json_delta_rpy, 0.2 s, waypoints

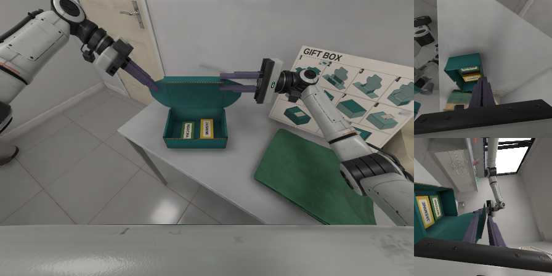R 549 -52 233, 0 100 0, 24 0 97, 25. L 597 193 181, 0 -62 -79, 100 -1 0, 2. Base. Head 0 54. Camera 143 0 490, 58 0 -81, 0 -100 0

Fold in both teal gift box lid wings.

{"right": {"position": {"x": 0.3, "y": -0.1, "z": 0.7}, "rotation": {"roll": -0.1, "pitch": 0.1, "yaw": 0.2}, "grip": 0.24}, "left": {"position": {"x": 0.1, "y": -0.4, "z": 0.1}, "rotation": {"roll": 0.0, "pitch": 0.0, "yaw": -0.1}, "grip": 0.00}, "base": {"forward": 0.0, "left": 0.1, "turn_left": 0.0}, "head": {"pan": -0.1, "tilt": 0.0}}
